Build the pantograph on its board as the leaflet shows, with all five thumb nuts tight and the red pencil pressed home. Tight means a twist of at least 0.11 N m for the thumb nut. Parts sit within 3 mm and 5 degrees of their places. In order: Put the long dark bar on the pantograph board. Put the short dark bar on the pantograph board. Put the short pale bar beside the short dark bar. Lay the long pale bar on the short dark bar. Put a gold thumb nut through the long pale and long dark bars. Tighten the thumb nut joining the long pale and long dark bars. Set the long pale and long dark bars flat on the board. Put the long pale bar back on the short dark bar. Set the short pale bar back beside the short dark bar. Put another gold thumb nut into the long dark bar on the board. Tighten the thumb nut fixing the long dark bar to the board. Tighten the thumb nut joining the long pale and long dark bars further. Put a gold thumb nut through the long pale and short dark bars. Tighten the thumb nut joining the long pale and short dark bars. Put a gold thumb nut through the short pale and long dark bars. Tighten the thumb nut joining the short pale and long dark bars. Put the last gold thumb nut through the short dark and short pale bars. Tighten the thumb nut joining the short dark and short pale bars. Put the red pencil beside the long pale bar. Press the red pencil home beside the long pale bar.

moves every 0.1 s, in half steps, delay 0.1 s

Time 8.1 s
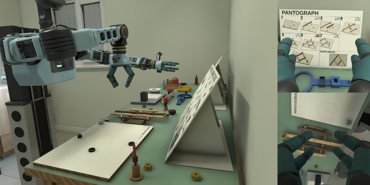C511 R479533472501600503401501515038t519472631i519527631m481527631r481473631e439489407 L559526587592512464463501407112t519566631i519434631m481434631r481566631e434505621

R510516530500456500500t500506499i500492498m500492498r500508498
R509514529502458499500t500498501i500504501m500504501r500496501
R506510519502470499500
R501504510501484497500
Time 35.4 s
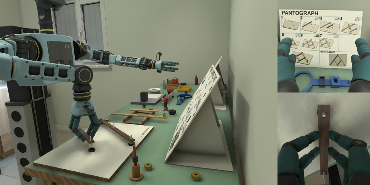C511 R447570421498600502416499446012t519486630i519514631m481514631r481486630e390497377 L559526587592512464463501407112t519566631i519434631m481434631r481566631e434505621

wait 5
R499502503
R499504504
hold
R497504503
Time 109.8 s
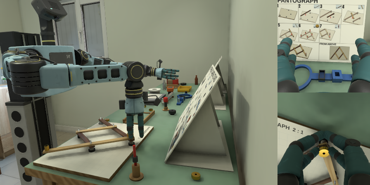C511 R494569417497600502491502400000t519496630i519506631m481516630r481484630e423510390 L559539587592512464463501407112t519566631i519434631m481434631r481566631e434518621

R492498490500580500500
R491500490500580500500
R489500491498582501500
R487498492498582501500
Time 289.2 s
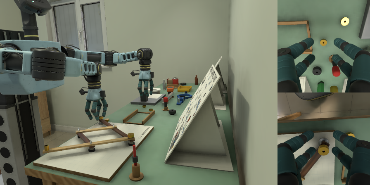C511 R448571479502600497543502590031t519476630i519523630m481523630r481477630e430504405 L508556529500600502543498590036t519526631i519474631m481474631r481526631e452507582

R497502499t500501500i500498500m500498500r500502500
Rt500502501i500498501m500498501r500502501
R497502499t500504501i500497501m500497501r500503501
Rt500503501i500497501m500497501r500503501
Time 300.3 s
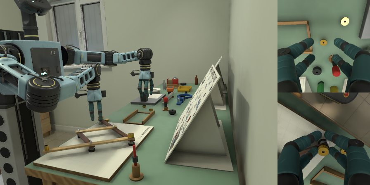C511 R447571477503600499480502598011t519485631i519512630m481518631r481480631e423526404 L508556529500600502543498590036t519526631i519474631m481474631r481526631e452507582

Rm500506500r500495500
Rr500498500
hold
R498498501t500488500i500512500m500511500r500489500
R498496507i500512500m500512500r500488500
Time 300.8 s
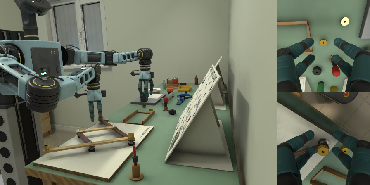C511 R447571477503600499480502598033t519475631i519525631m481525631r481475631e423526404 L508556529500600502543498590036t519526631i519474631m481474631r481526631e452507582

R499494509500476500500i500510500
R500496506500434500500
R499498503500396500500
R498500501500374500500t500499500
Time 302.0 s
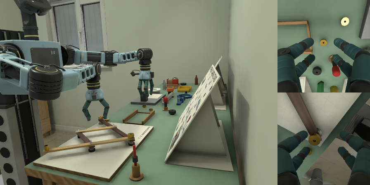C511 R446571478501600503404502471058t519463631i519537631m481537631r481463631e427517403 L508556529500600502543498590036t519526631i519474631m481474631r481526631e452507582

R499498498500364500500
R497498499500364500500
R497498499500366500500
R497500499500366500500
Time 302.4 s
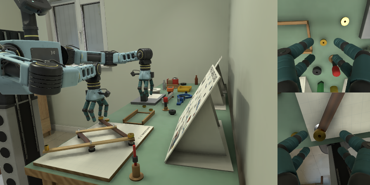C511 R446571477499600503454502411058t519463631i519537631m481537631r481463631e428513403 L508556529500600502543498590036t519526631i519474631m481474631r481526631e452507582

R499500498499366498500
R497500499499364498500
R497498499500364500500
R497498499500366500500
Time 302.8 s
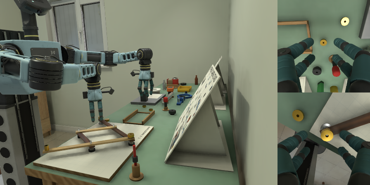C511 R446571476498600501530501405058t519463631i519537631m481537631r481463631e428510403 L508556529500600502543498590036t519526631i519474631m481474631r481526631e452507582

R500498500500366500500
R499500498500366500500
R497498499500364500500
R497498499500364500500
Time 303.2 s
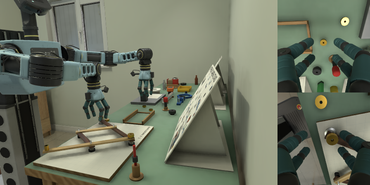C511 R447571476498600499589501455058t519463631i519537631m481537631r481463631e429507403 L508556529500600502543498590036t519526631i519474631m481474631r481526631e452507582

R498498501500364500500
R500500500500366500500
R500498500500366500500
R497498499499366498500
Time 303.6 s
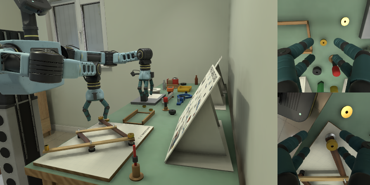C511 R448571477500600498595501532058t519463631i519537631m481537631r481463631e429505403 L508556529500600502543498590036t519526631i519474631m481474631r481526631e452507582

R498498501499386498500t500505500i500495500m500495500r500505500
R497500503500422500500
R500502506500456500500t500512500i500489500m500488500r500512500
R499502509500476500500t500504499i500494499m500494499r500506499
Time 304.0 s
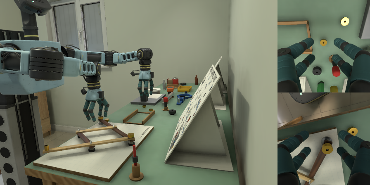C511 R448570478502600498554501584051t519466631i519534631m481534631r481466631e430503403 L508556529500600502543498590036t519526631i519474631m481474631r481526631e452507582

R500502506500486500500t500504500i500496500m500497500r500504500
R499500503500492500500m500499500r500502500
Rt500506499i500493499m500493499r500508499
Rt500503500i500497500m500496500r500503500
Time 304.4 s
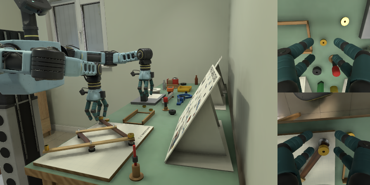C511 R448571479502600498544501590039t519473631i519528631m481528631r481472631e430503405 L508556529500600502543498590036t519526631i519474631m481474631r481526631e452507582

Rt500504499i500495499m500495499r500505499
Rt500499501i500501501m500501501r500500501
hold
R497500499t500503499i500496499m500496499r500504499
Rt500505500i500496500m500496500r500505500
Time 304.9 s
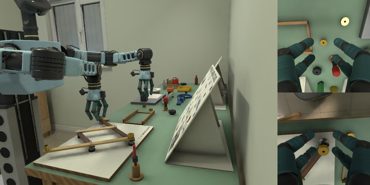C511 R448571479502600498544501590033t519475631i519524631m481525631r481477631e430503405 L508556529500600502543498590036t519526631i519474631m481474631r481526631e452507582

Ri500495500m500496500r500505500
Rt500503501i500496501m500497501r500504501
Rt500505500i500496500m500496500r500504500
Rt500505500i500495500m500496500r500500499
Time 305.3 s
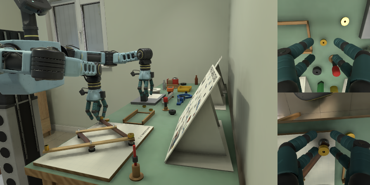C511 R448571479502600498544501590022t519481631i519519631m481520631r481482631e430503405 L508556529500600502543498590036t519526631i519474631m481474631r481526631e452507582

Rt500505500i500495500m500496500r500499500
Rt500505500i500495500m500501500
Rt500505500i500495500m500501500
Rt500505500i500495500
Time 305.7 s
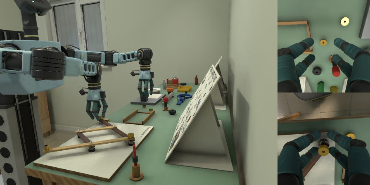C511 R448571479502600498544501590009t519488631i519513631m481518631r481481631e430503405 L508556529500600502543498590036t519526631i519474631m481474631r481526631e452507582

Rt500505500i500495500
Rt500505500i500495500
Rt500504500i500495500
Rt500501499i500498499m500498499r500504499
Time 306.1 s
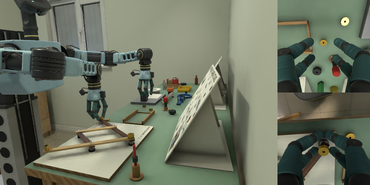C511 R448571479502600498544501590000t519494631i519508631m481519631r481481631e430503405 L508556529500600502543498590036t519526631i519474631m481474631r481526631e452507582

Rt500505497i500492496m500491497r500510497
Rt500502500i500496500m500496501r500503500
Rt500502500i500497499m500498500r500504499
Rt500506497i500491495m500492497r500510496
R497500499t500510495i500485492m500486494r500516494
Rt500510494i500484491m500485493r500517493
Ri500485492m500486494
Rt500509495
R498498501500510500500
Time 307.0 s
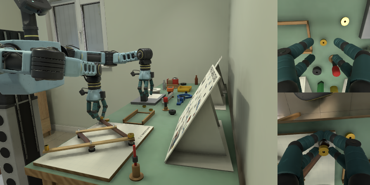C511 R448571479502600498544501590000t519495630i519506630m481516630r481483631e430503405 L508556529500600502543498590036t519526631i519474631m481474631r481526631e452507582

R499498503500524500500
R502498506500540500500
R502498506500548500500
R502498506500550500500
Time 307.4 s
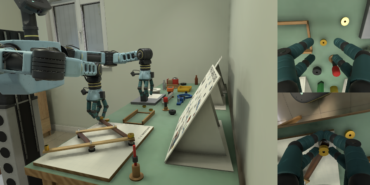C511 R449571479501600498556501583000t519495630i519506630m481516630r481483631e430504405 L508556529500600502543498590036t519526631i519474631m481474631r481526631e452507582

R504498505499550498500
R504498505499550498500
R506498504499550498500
R506500504500550500500
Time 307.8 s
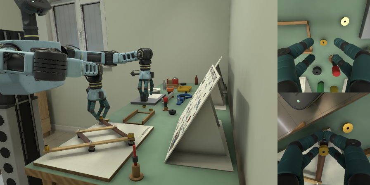C511 R450571480501600497578501563000t519495630i519506630m481516630r481483631e431504406 L508556529500600502543498590036t519526631i519474631m481474631r481526631e452507582

R507498502502550499500
R507498502502550499500
R507498502500550500500
R507498502500550500500
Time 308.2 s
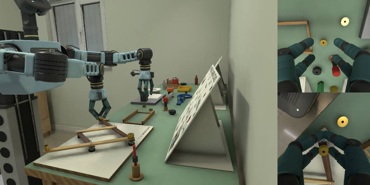C511 R451571480500600497593501537000t519495630i519506630m481516630r481483631e431505407 L508556529500600502543498590036t519526631i519474631m481474631r481526631e452507582

R507500502500550500500
R506500500499550498500
R506498500499550498500
R508498498499550498500
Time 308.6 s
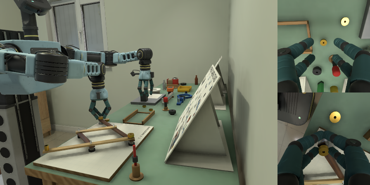C511 R452571481499600497599501512000t519495630i519506630m481516630r481483631e431506408 L508556529500600502543498590036t519526631i519474631m481474631r481526631e452507582

R508498498500550500500
R507498496500550500500
R507500496500550500500
R507500496500550500500
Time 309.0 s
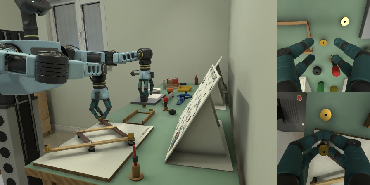C511 R453571480498600497598501479000t519495630i519506630m481516630r481483631e431507408 L508556529500600502543498590036t519526631i519474631m481474631r481526631e452507582

R507500496499550498500
R506498494499550498500
R506498494499550498500
R506500494500550500500
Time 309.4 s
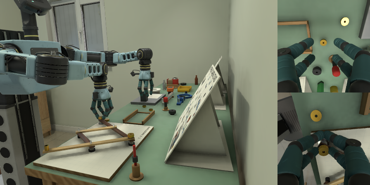C511 R454571479498600498587501451000t519495630i519506630m481516630r481483631e431508408 L508556529500600502543498590036t519526631i519474631m481474631r481526631e452507582

R506500492500550500500
R504500492500550500500
R503498491499550498500
R503498491499550498500
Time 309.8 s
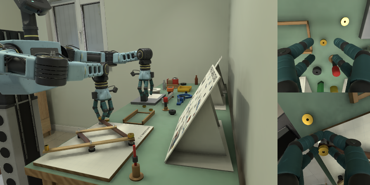C511 R455571479497600499572501430000t519495630i519506630m481516630r481483631e431508408 L508556529500600502543498590036t519526631i519474631m481474631r481526631e452507582

R503498491500550500500
R501498491500550500500
R501498489500550500500
R501498489500550500500
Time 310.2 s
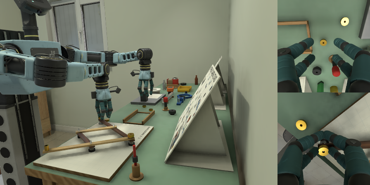C511 R455571477497600499545501411000t519495630i519506630m481516630r481483631e430509407 L508556529500600502543498590036t519526631i519474631m481474631r481526631e452507582

R501498489500550500500
R499498490500550500500
R499498490499550498500
R499498490500550500500
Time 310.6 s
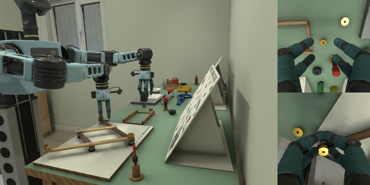C511 R455571476497600501517501401000t519495630i519506630m481516630r481483631e430510406 L508556529500600502543498590036t519526631i519474631m481474631r481526631e452507582

R499498490500550500500
R497498490500540500500
R498498494500526500500
hold
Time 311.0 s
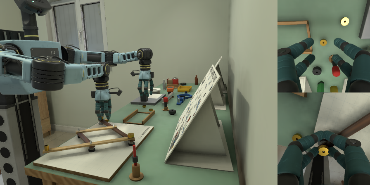C511 R455571475497600501490501401000t519495630i519506630m481516630r481483631e429511405 L508556529500600502543498590036t519526631i519474631m481474631r481526631e452507582

hold
hold
R496498495500516500500
R496498493500532500500
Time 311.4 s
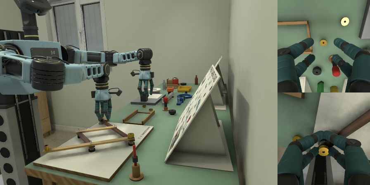C511 R455571475497600501487501401000t519495630i519506630m481516630r481483631e429511405 L508556529500600502543498590036t519526631i519474631m481474631r481526631e452507582

R495498491500546500500
R495498491500548500500
R494498489500550500500
R492498490500550500500
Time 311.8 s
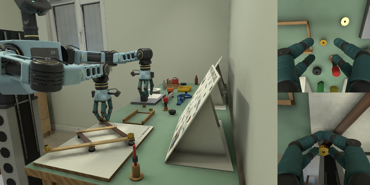C511 R455571474498600502462501407000t519495630i519506630m481516630r481483631e428512404 L508556529500600502543498590036t519526631i519474631m481474631r481526631e452507582

R492498490500550500500
R493498492500550500500
R491498492500550500500
R491500492500550500500
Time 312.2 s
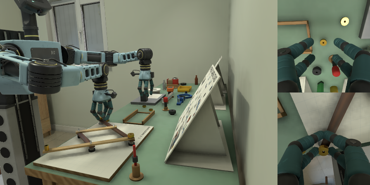C511 R454571473499600503437501422000t519495630i519506630m481516630r481483631e427512402 L508556529500600502543498590036t519526631i519474631m481474631r481526631e452507582

R491500492500550500500
R491500492500550500500
R489500493500550500500
R490500495500550500500
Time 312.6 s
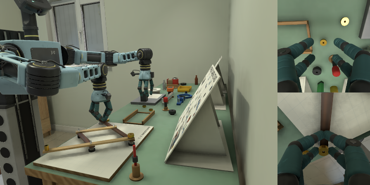C511 R453571473500600503417501444000t519495630i519506630m481516630r481483631e426514401 L508556529500600502543498590036t519526631i519474631m481474631r481526631e452507582

R490498495500550500500
R490498495500550500500
R489498497500550500500
R489500497500550500500e499500498
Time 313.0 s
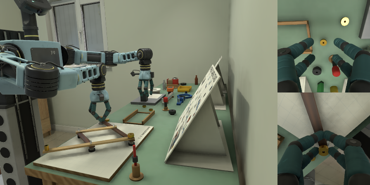C511 R452571472501600503404501471000t519495630i519506630m481516630r481483631e426515400 L508556529500600502543498590036t519526631i519474631m481474631r481526631e452507582

R489500499500550500500
R489498499501550502500
R489498499501550502500
R489498499500550500500
